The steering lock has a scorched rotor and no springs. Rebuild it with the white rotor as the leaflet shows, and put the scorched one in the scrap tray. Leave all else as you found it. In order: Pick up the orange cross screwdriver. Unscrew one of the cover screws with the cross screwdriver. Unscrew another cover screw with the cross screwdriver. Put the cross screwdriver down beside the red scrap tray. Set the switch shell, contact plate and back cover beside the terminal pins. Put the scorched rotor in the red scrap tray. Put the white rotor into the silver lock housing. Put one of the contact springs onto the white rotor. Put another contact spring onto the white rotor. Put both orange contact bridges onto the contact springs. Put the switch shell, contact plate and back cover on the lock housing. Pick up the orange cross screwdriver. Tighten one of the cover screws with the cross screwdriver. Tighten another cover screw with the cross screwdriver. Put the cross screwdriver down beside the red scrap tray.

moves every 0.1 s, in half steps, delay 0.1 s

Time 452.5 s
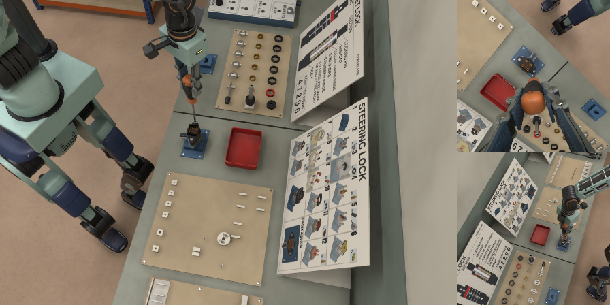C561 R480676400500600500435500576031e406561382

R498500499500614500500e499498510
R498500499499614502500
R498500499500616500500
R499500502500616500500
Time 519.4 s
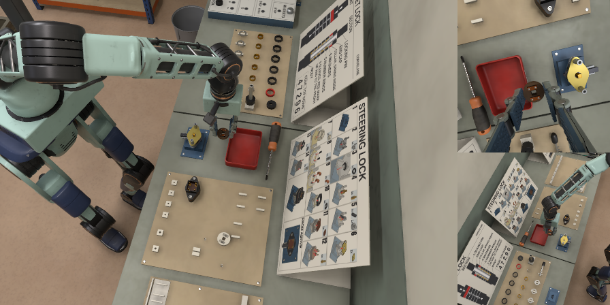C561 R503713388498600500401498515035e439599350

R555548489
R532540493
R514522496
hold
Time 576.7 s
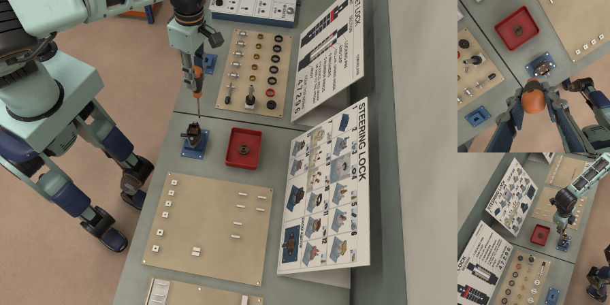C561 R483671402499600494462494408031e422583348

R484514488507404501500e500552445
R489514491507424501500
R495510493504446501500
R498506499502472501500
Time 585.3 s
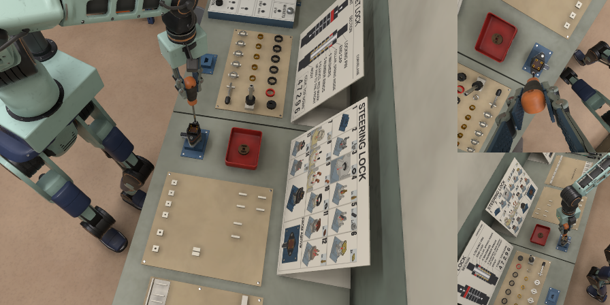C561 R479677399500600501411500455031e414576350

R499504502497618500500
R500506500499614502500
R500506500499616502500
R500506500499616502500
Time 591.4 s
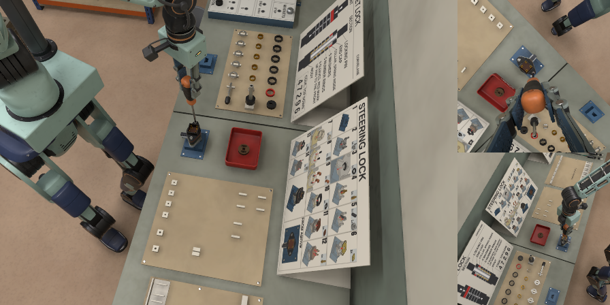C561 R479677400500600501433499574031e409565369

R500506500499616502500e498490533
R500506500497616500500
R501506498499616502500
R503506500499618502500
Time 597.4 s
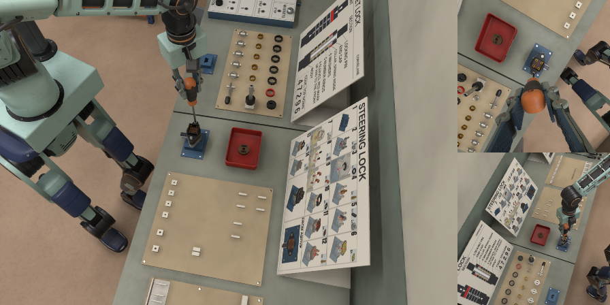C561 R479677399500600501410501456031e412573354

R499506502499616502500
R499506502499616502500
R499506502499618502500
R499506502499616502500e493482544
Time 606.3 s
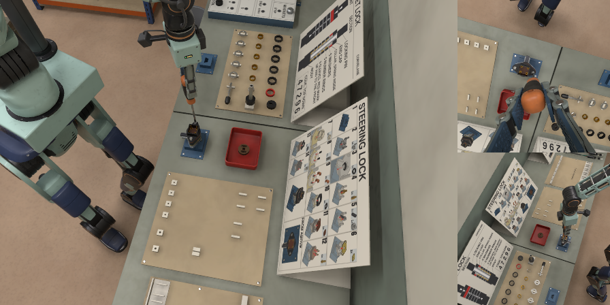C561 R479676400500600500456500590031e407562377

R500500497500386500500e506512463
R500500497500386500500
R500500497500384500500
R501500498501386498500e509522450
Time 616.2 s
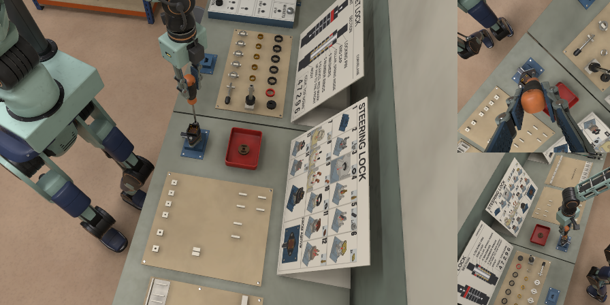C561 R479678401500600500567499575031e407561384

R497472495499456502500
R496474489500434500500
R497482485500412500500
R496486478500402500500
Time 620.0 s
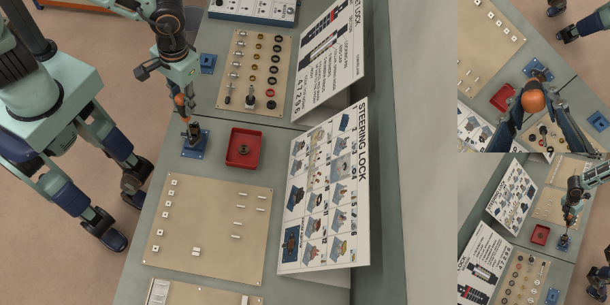C561 R476677386500600500431500573031e402561377

R503506503500610500500
R503506503500610500500
R502506501500608500500
R503506500500610500500
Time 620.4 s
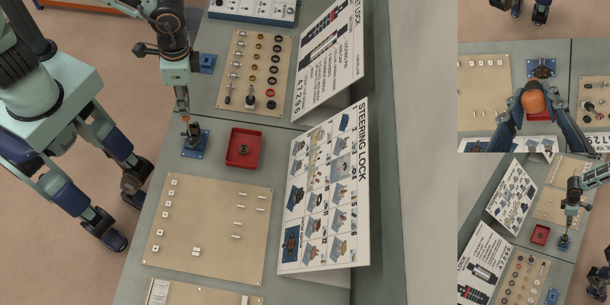C561 R476677386500600500506500600031e402560381

R503506500500610500500
R503506500500610500500e503500503
R501506498500610500500
R501506498500608500500
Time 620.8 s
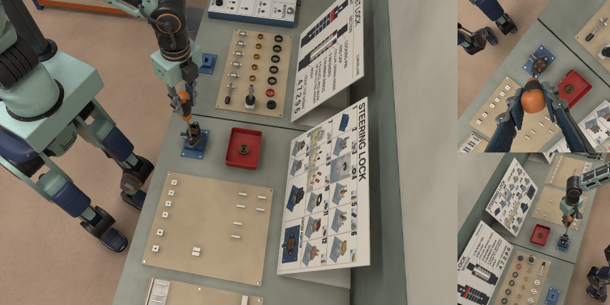C561 R477677386500600500578500563031e403560383

R501506498500610500500
R501506498500610500500
R501506498500610500500
R501506498500610500500
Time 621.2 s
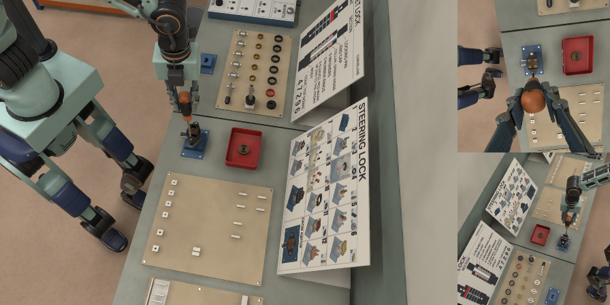C561 R477677386500600500599500486031e403560385

R500506497500612500500
R500504497500602500500
R498498499500564500500
R500492500
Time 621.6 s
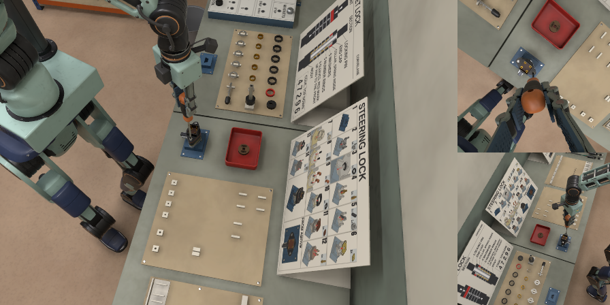C561 R477677385500600500559500419031e403560387

R500492500
R500496500499494502500
R502498501500452500500
R502500501500408500500
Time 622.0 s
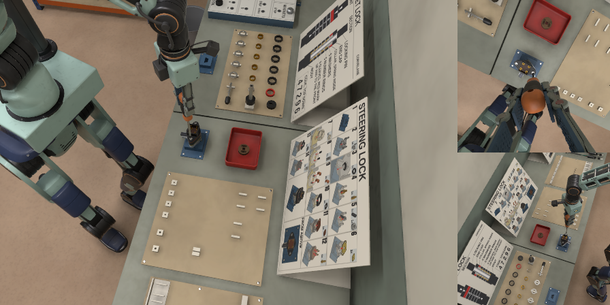C561 R477676385500600500552500415031e403560388

R499500502500392500500
R500500503500388500500
R500498503501386498500
R497498503501386498500
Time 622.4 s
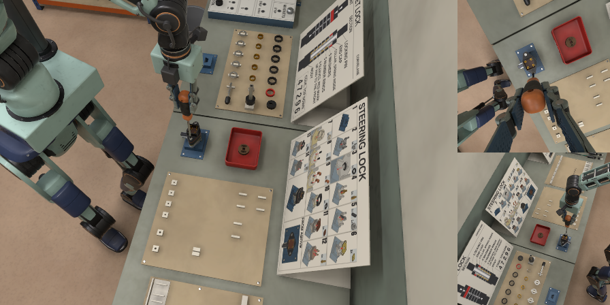C561 R477676386500600500597500475031e403560387

R496500502500386500500e497502485
R499500502500386500500
R500500500500386500500
R497500500500388500500
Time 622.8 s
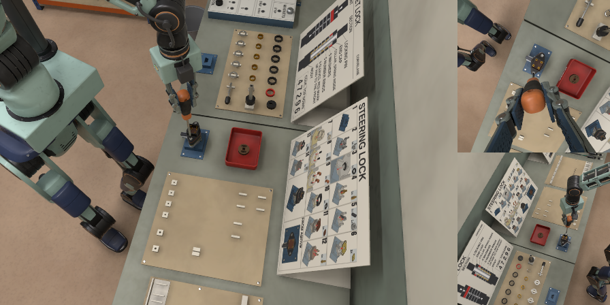C561 R477676386500600500581500558031e402560384

R496500499500388500500
R498500499500386500500
R498500499500386500500
R498500499500384500500
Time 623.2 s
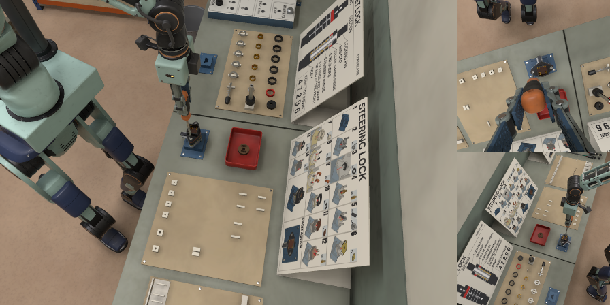C561 R476676386500600500509500600031e401560382

R498500499500386500500
R498500499500386500500e498502477
R500498497500386500500
R500498497500386500500
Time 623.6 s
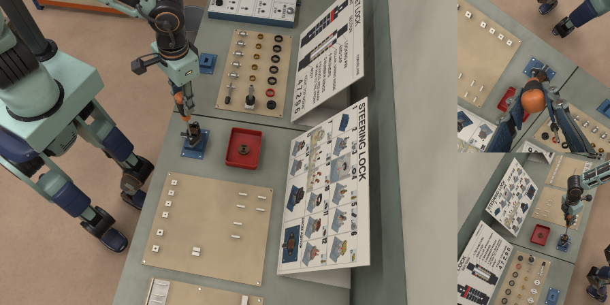C561 R476676386500600500429500571031e401560378

R500500497501384498500
R500500497501386498500
R501500498500388500500
R503500500500394500500e504512461
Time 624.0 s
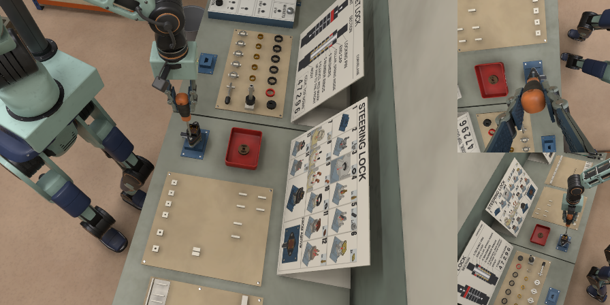C561 R476676385500600501400500492031e401561373

R503500500500434500500
R500500497500476500500
hold
hold
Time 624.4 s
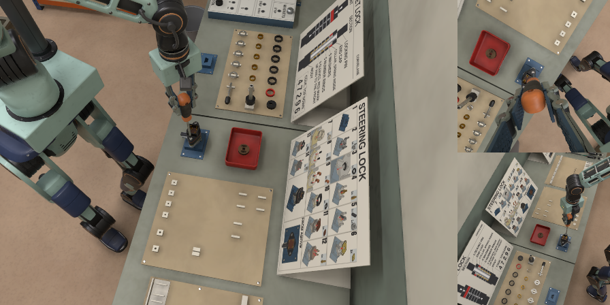C561 R476676385500600500417500444031e402563368

R500506500
R499512502
R499510502
hold
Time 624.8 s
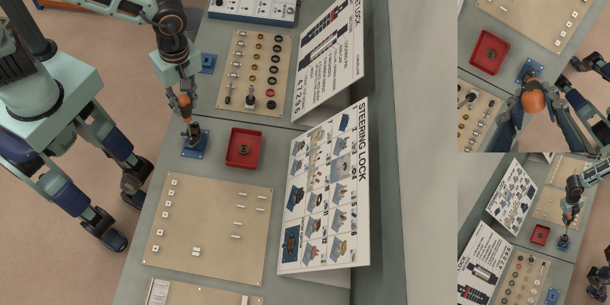C561 R476677385500600500417500444031e402563367

hold
hold
hold
R497506500500548500500
R499506502500598500500
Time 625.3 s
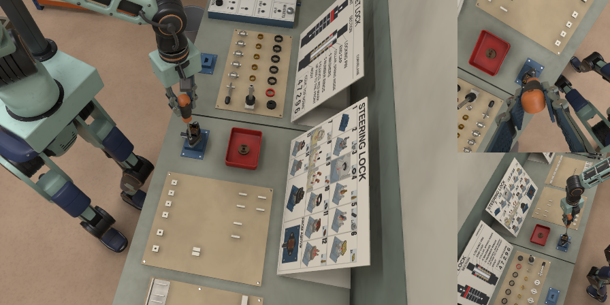C561 R476677385500600500417500444031e402563368

R497506503500614500500
R500506503502616501500
R500506503502618501500
R500506503500618500500
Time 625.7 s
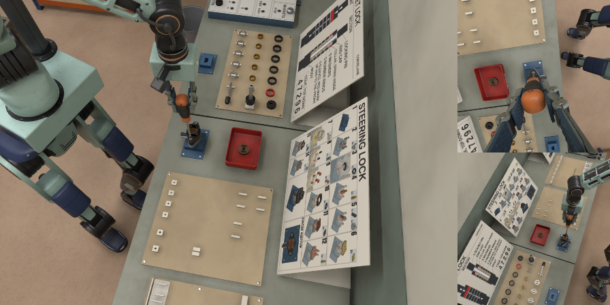C561 R476677385500600500402500518031e402561375

R499506504500618500500
R500506503500616500500
R503506503500616500500
R503506503500616500500
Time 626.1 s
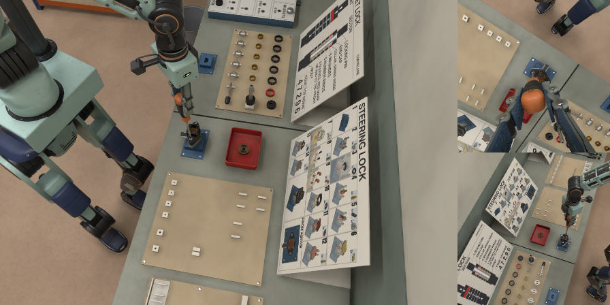C561 R476677386500600500451500587031e402560380

R502506501500616500500
R503506500500616500500
R503506500500616500500
R503506500500616500500e502500504
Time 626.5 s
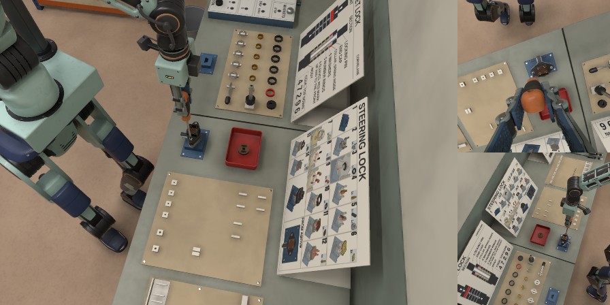C561 R476677386500600500534500594031e403560383

R501506498500616500500
R503506497500616500500
R501506498500616500500
R501506498500618500500
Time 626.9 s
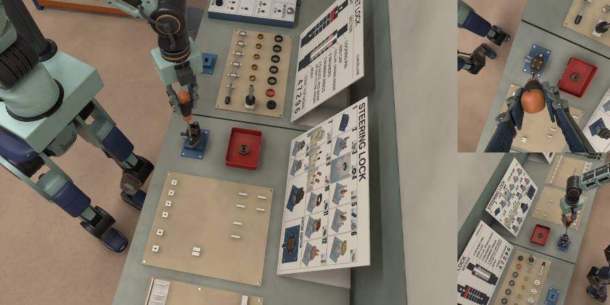C561 R477677386500600500594500535031e403560385

R500506497500616500500
R500506497500616500500
R500506497499616502500
R498504499499608502500
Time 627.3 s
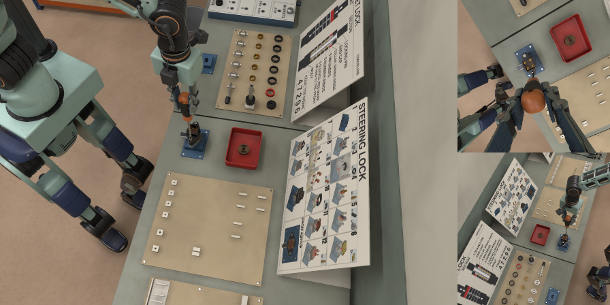C561 R477677386500600501587500450031e403560387

R498498499500566500500
R498492499500526500500
hold
R500496500499492502500
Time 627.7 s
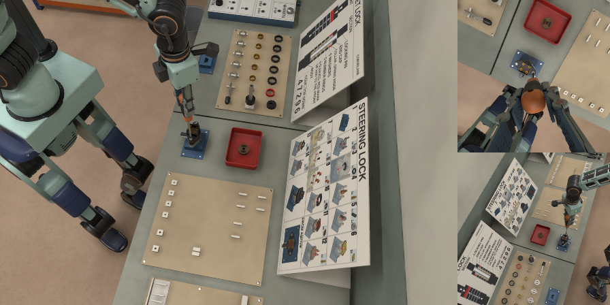C561 R477676385500600501551500414031e403559389

R502498501500452500500
R502500504500410500500
R500500503500390500500
R500500503501388498500
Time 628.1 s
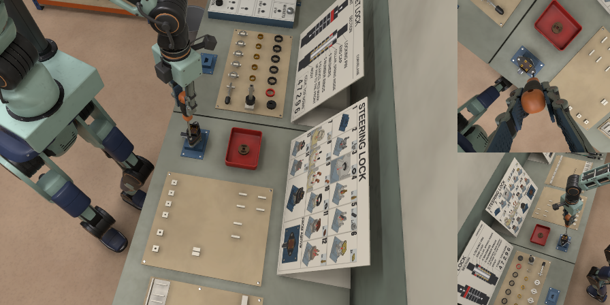C561 R477676386500600500578500437031e403560388

R499500502501386498500
R499500502500386500500
R499498502500386500500e497502485
R499498502500386500500
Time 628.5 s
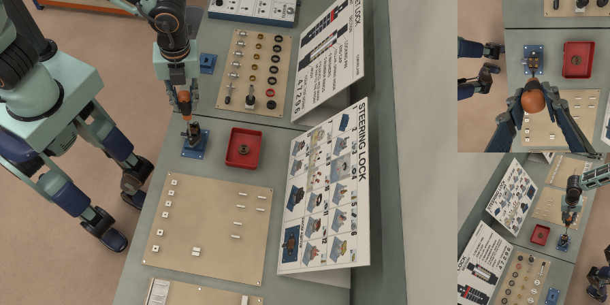C561 R477676386500600500598500518031e402560387

R497500500500386500500
R499500502500386500500
R499500502500386500500
R497500500500384500500
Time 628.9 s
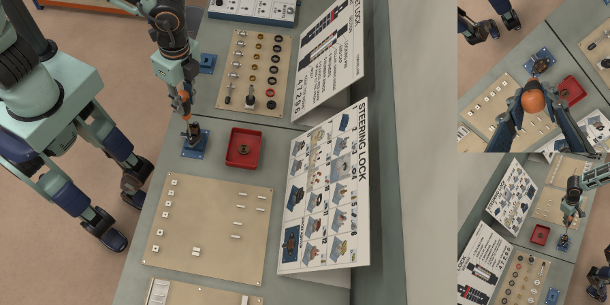C561 R477676386500600500550500586031e402560384

R497500497500386500500
R497500497500386500500
R498500499500384500500
R498500499500384500500
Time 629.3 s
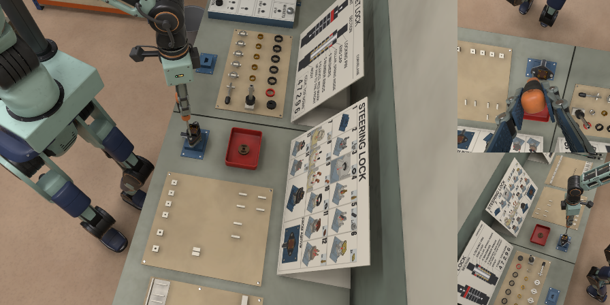C561 R476676386500600500466500594031e401560382

R500500497500384500500e500502476
R500500497500384500500
R500500497500386500500
R501500498500386500500
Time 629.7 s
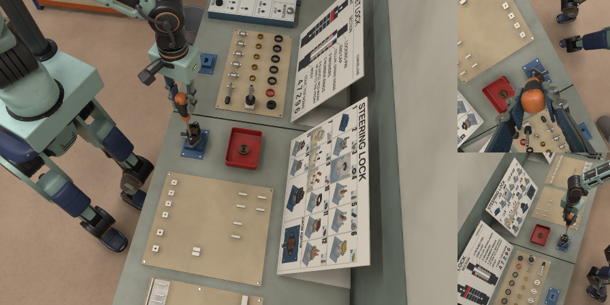C561 R476676386500600500406500534031e401560377

R501498498500386500500
R501500498501394498500
R501506498501432498500
R500512500500476500500
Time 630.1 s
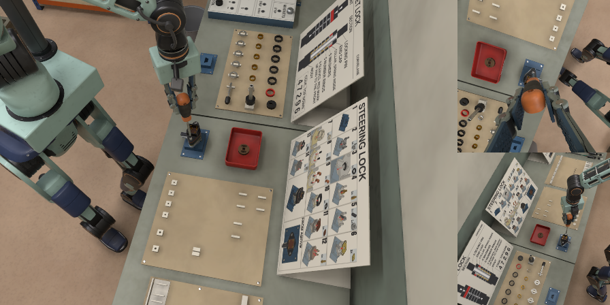C561 R476676385500600500412500453031e401562372

R499510502
hold
hold
hold
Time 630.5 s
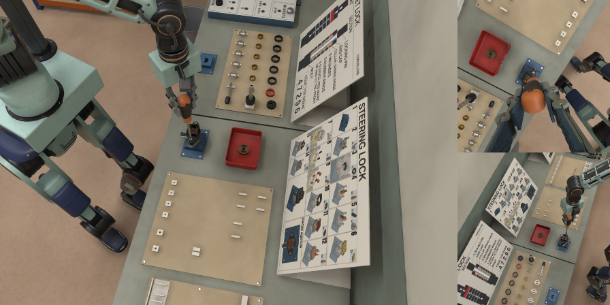C561 R476677385500600500417500444031e402562371

hold
R500504500502548501500
R499506502502596501500
R497506503500614500500
R497506503500616500500
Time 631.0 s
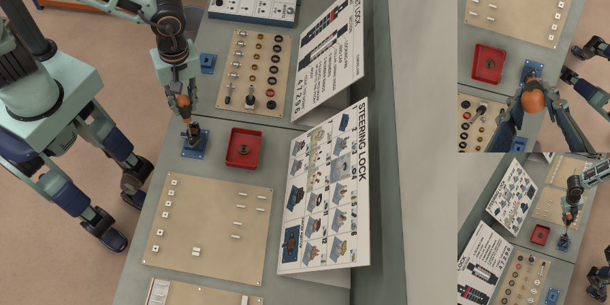C561 R476677385500600500403500475031e402562373

R500506503502618501500
R500506503502618501500
R500506503500616500500
R500506503500616500500
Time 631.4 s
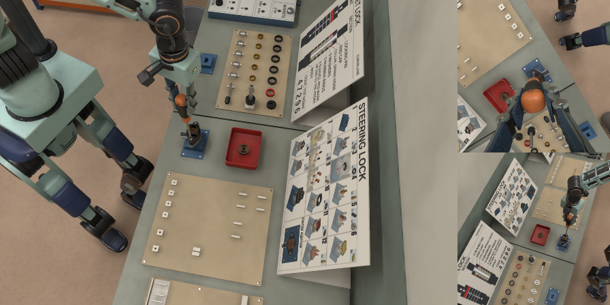C561 R476677386500600500419500559031e402560379

R500506503500616500500
R502506501500618500500
R502506501500616500500
R503506500500618500500
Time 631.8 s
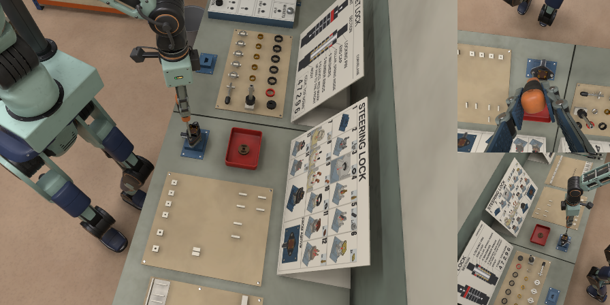C561 R476677386500600500491500600031e402560383

R503506500500618500500
R503506500500618500500e503502503
R503506500500618500500
R501506498500616500500
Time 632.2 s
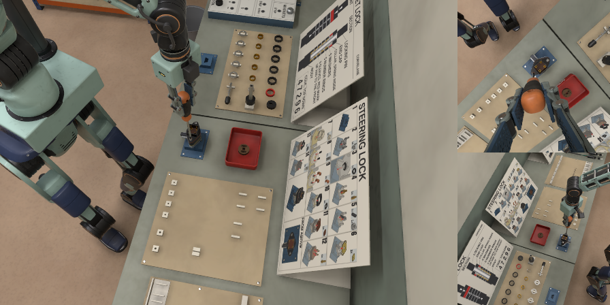C561 R477677386500600500571500571031e403560385

R501506498500618500500
R501506498500618500500
R500506497500618500500
R500506497500618500500
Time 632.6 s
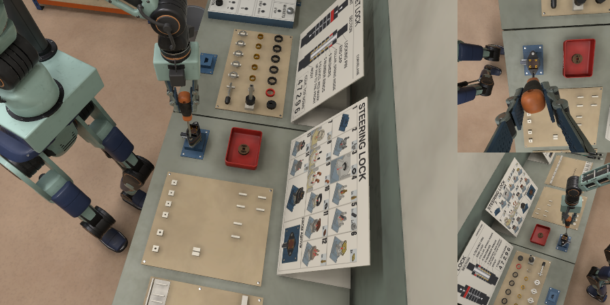C561 R477677386500600500600500492031e403560387

R500506497500618500500
R500504497499610502500
R500498500499570502500
R500492500500526500500
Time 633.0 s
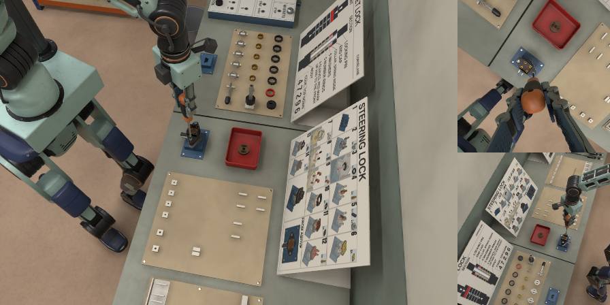C561 R477677385500600500559500420031e403560389

R498492499
R498494499500492500500
R502498501500452500500
R502500501500408500500
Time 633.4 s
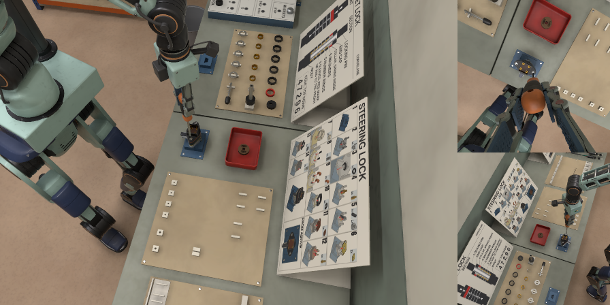C561 R477676385500600500552500415031e403559389

R500500503500390500500
R500500503500388500500
R500500503500386500500
R499500502501384498500
